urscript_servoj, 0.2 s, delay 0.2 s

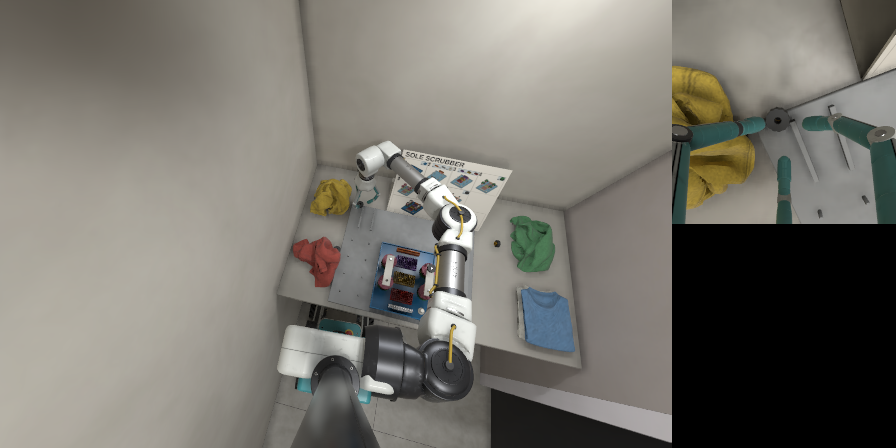R joints 79 15 -91 56 -97 80 9, 633 -12 851, -1 0 -100, -83 -55 1, 46, tips 0 -30 199, 25 14 200, -25 15 200. Torso joints 403. Base. Camera 50 5 1905, 40 7 -92, 16 -99 0
servoj([1.3748, 0.2601, -1.5961, 0.9848, -1.6977, 1.3976, 0.1511])
rq_move(188)
set_thumb([0.000, -0.030, 0.199])
set_index([0.025, 0.014, 0.200])
set_middle([-0.025, 0.015, 0.200])
set_torso([0.403])
set_base([0.000, 0.000, 0.0000])

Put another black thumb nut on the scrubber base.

servoj([1.3371, 0.2170, -1.6039, 0.8992, -1.7123, 1.3520, 0.0955])
set_base([0.000, 0.000, 0.0001])
